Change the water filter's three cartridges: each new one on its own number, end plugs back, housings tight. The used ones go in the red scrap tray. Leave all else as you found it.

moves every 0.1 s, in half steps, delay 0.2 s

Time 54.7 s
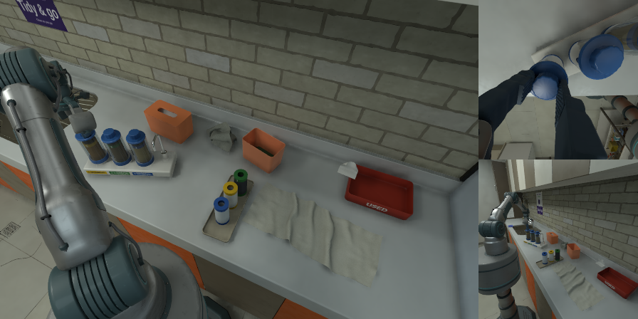C549 R353674433500600499576499435040e397567359

R503488503502462500500
R503488503502462500500
R503488503502460500500
R503488503502460500500
R502488502502460500500
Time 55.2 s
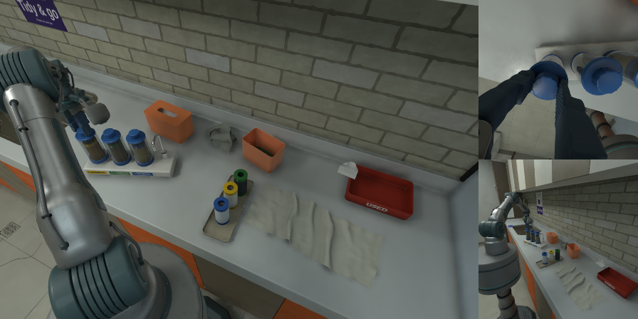C549 R354673434500600499594499465040e398568359

R502488502502460500500
R502488502502460502500
R502488502502462502500
R502488502502464502500
R500486502502466502500
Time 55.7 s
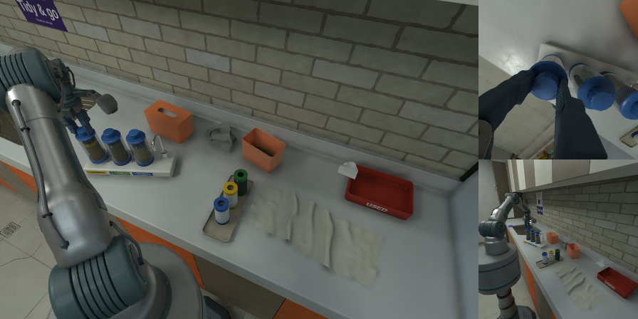C549 R354673436501600499600499500040e398569360

R500486502500472502500
R500486500500480502500
hold
hold
R501486496502500502500
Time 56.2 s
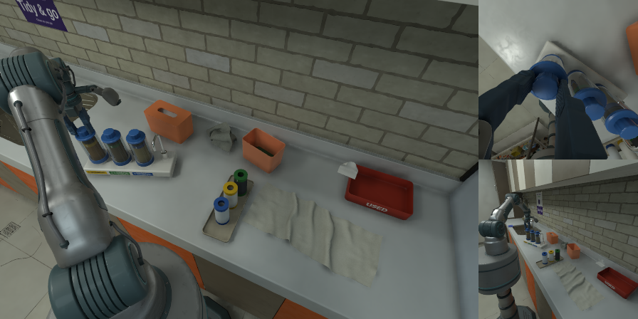C549 R354673437501600499597499524040e398570361

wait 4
R501484496
R501482496
R501480496
hold
hold
R501486496
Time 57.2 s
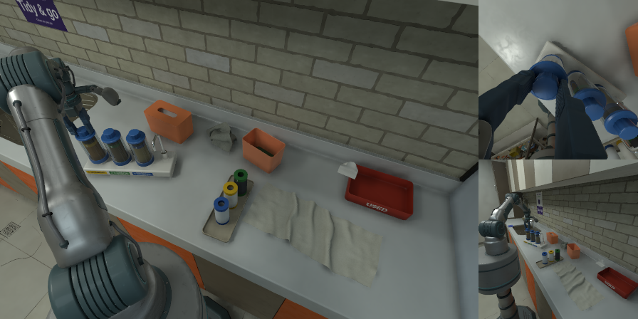C549 R354673437501600500597499524040e398570360

R501492496
hold
hold
R501496496499500504514
R501496496499500504506
R501498496
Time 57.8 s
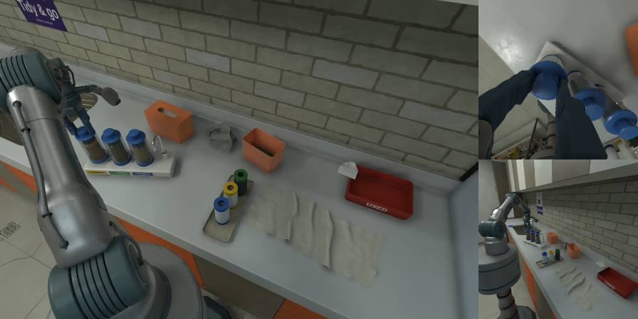C549 R354673437502600500597498524040e397570361

hold
R501504496500500500510
R503500497
R503498495
hold
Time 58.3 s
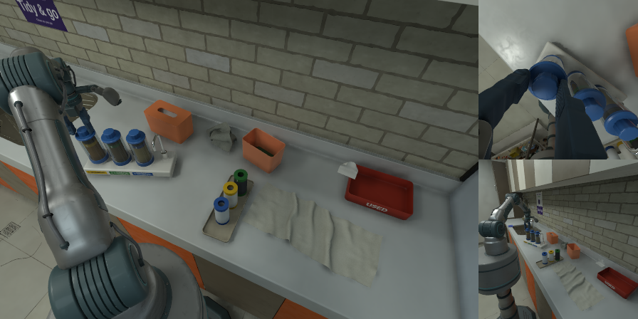C549 R354673437500600500597500524057e398570361

hold
R504496499
R506496499
R509496498
R507498497
R505496495500508500500
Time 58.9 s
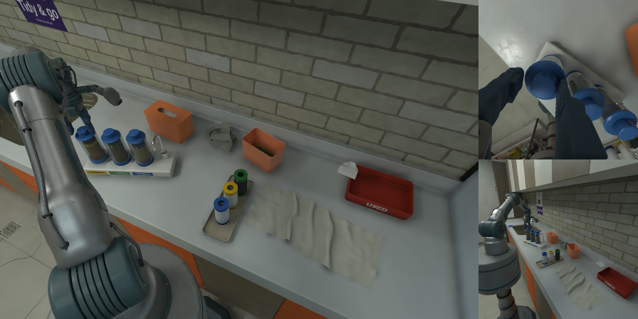C549 R355673437500600500597500524056e398570361

R504498493500518500500
R502496490500530500500
R501496486500540500500
R501496484500552500500
R500498482500560500500
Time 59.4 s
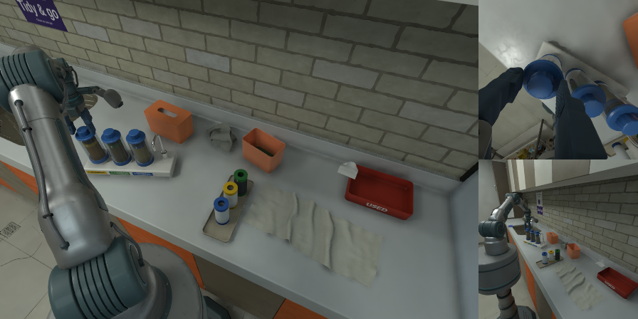C549 R356673437500600500599500513056e399569361

R498498481500570500500
R494498478500578500500
R492496478500582500500
R490498479498582500500
R489498483500580500500
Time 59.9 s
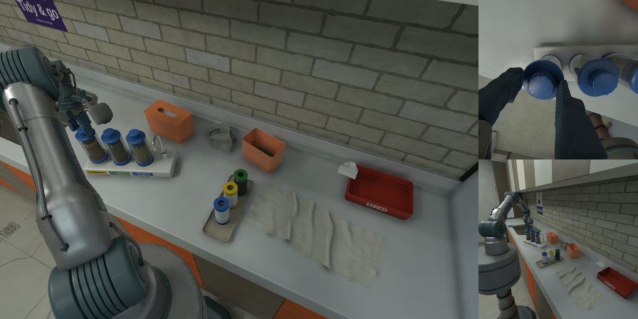C549 R355673433500600500591500459056e398566359

R486498487500580500500
R484496486500580502500
R484496488500582502500
R483496492500582500500
R483496494500582500500
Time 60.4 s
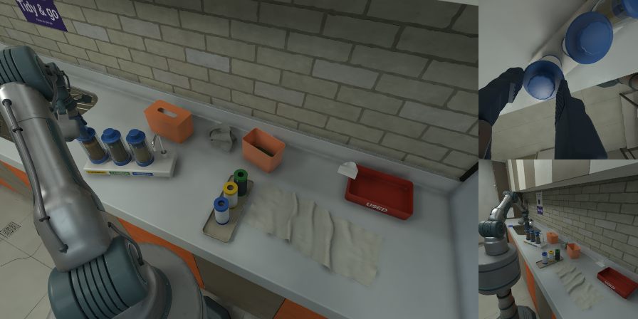C549 R353674430500600500548500412056e397566357

R482496498500582500500
R482496500500582502500
R481496502500580502500
R483496504500580500500
R486496507502582500500
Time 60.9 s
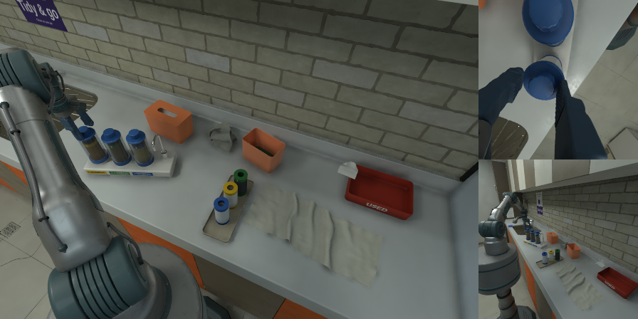C549 R348673430500600500471500404056e394568357

R488498510502582500500
R489496512502582500500
R491498512500580500500
R493498515502580502500
R497496516502582502500
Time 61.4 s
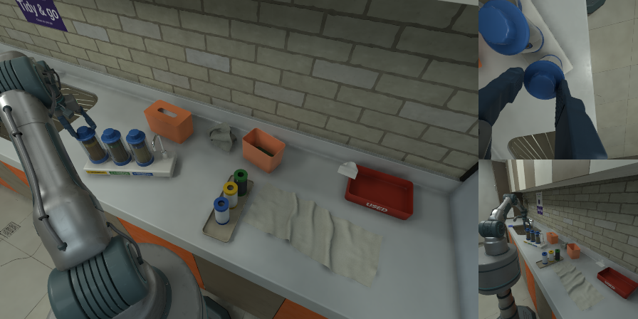C549 R344673432500600500415500447056e392572359

R499496516502582500500
R501498515500582500500
R503498513500580500500
R507496514502580500500
R512496513502580500500
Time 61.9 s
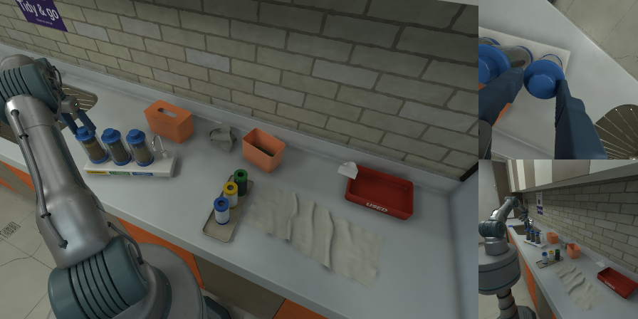C549 R343673437500600500401500516056e392577361

R514496511502582500500
R514498509500582500500
R516498510500582500500
R517496508500582498500
R520496504502580498500
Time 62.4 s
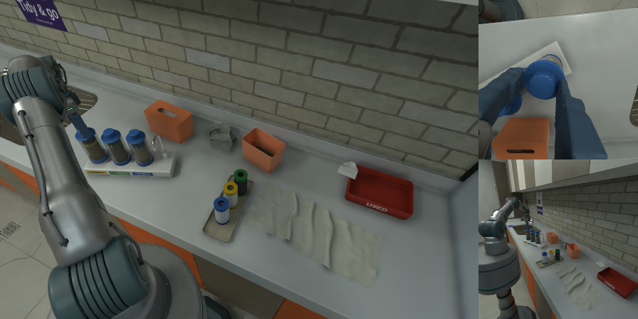C549 R345673441500600500436500577056e393580363

R516498499502574498500
R517496497500566500500
R515496497500556500500
R513496497500548500500
R509498496500536500500
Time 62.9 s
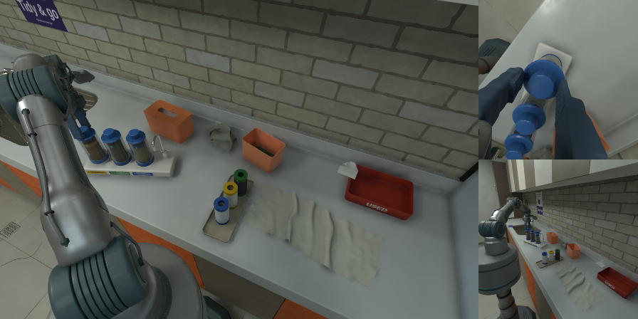C549 R349673443500600500498500600056e395579364

R505496495500524500503
R504498493500512498500
R500496490500504498494
R499498487
R501496488502500500489
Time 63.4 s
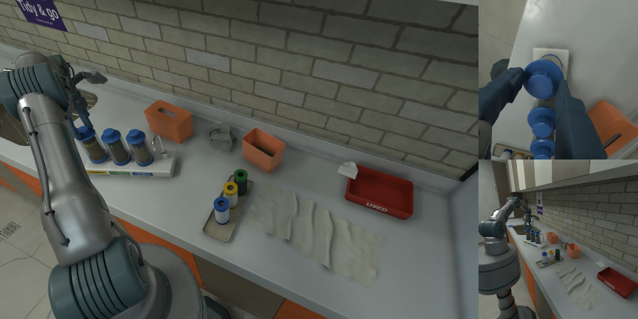C549 R351673443500600500526500596056e396577364

R502498490
R502496492500500500492
hold
R499496496500500500490
R501496496500500502490
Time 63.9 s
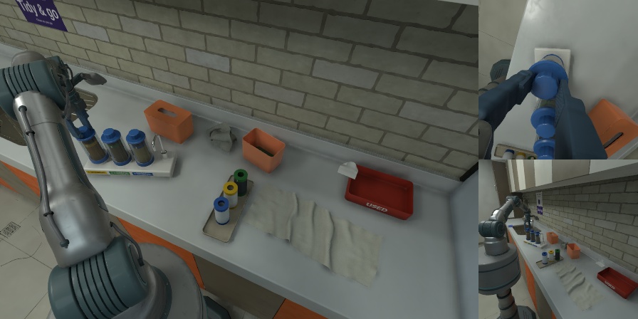C549 R351674441500600500527499596041e396576363

R501496496500500502490
hold
hold
R499496496500494500500
R497496497500486500500
R497496497500476500500
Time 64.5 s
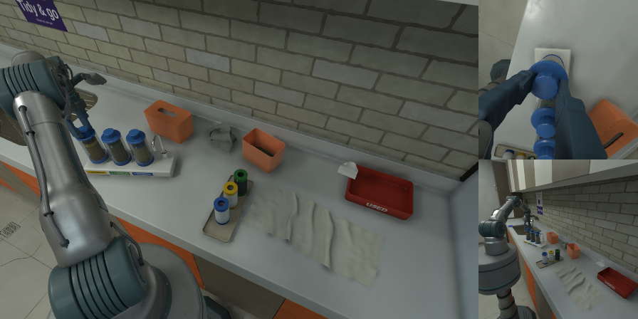C549 R351674441500600500527499596040e396575363

R495496497500470500500
R495496497500466500500
R493494496500462500500
R493494494500460500500
R493494494500460500500
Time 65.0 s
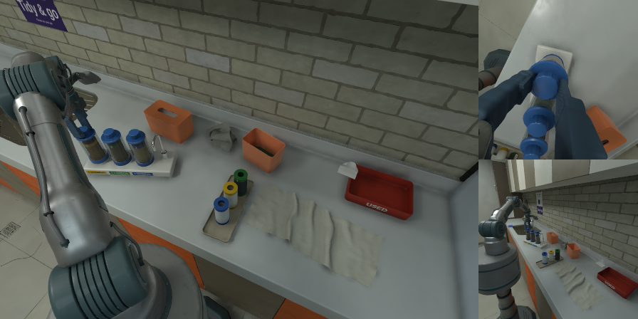C549 R350673441500600501507499600040e395576363

R493494494500462500500
R493496492500462500500
R493496492498460500500
R493496492498460500500
R493494492498462500500
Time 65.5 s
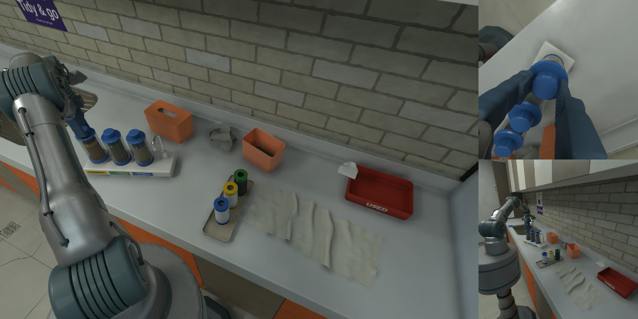C549 R348673441500600501472499596040e394577363

R494494491498462502500
R494494491498460500500
R496494491498460500500
R496494489498462500500
R496494489498462500500
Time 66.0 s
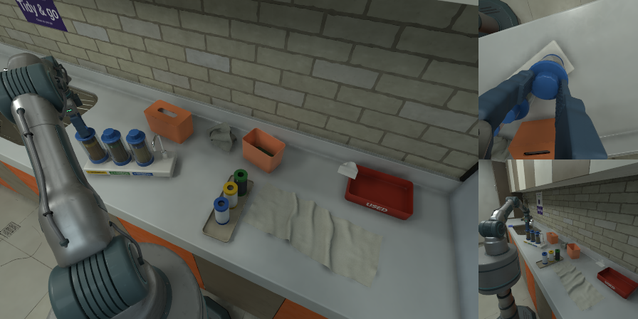C549 R346673440500600501441499581040e394577362

R496494489498462500500
R499494487498462500500
R499494487498462500500
R499494487498460500500
R499494487498460500500
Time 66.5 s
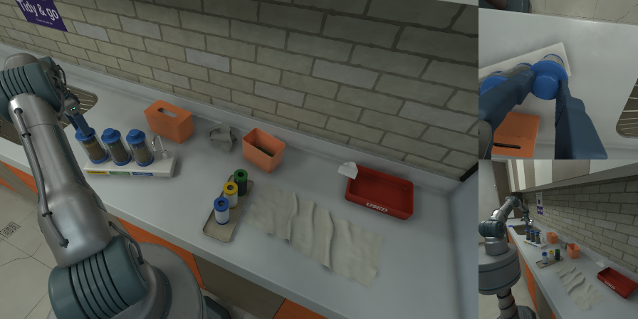C549 R345673439500600501417499556040e393576362

R501494488498462500500
R501494488498462500500
R501492488498462500500
R501492488498460500500
R503492488498460500500
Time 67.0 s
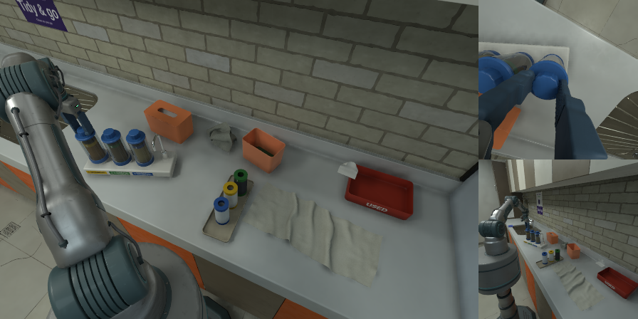C549 R344673437500600501403499524040e393575361

R503492488500460500500
R503492488500462500500
R503492488500462498500
R503492488500462498500
R504492489500462498500
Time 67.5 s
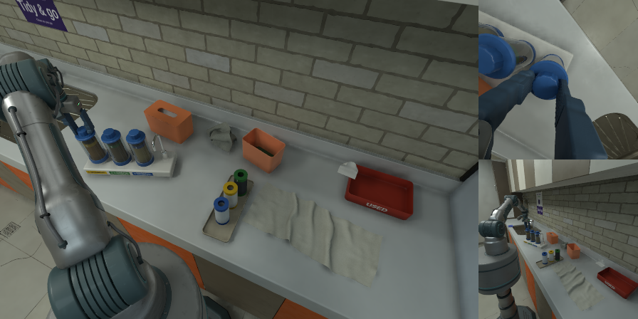C549 R344673436499600500400499492040e393573360

R504492489500460498500
R506492489500460498500
R506492489500462498500
R508492490500462498500
R508492491500462498500
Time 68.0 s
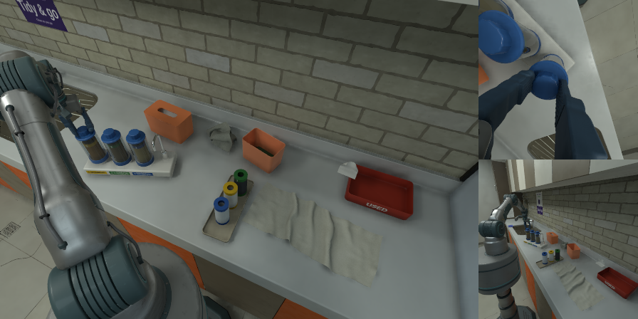C549 R345673434499600500410499455040e393572359

R508490490500462498500
R508490490500462498500
R508490491500460498500
R508490491500462498500
R509490494500464498500
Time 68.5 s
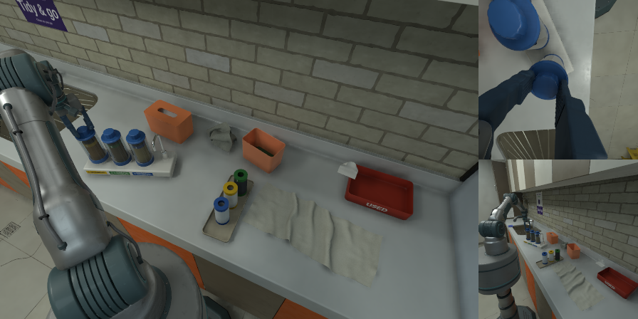C549 R346673432499600500431499428040e394570358

R509490494500468498500
R505496495500474498500
R501498494500482500500
R501496496500490500500
hold
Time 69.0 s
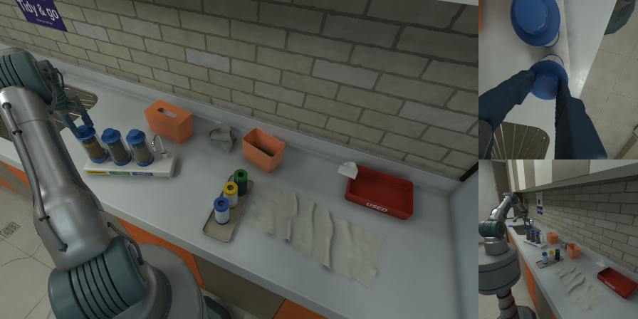C549 R347672432500600500455500411040e394568358

hold
hold
R501494496
R501490496
R501486496
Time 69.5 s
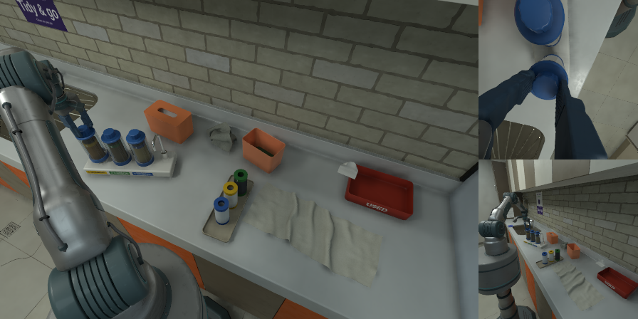C549 R347672431500600500459500409040e395568358

R501484496
hold
hold
hold
R501488496
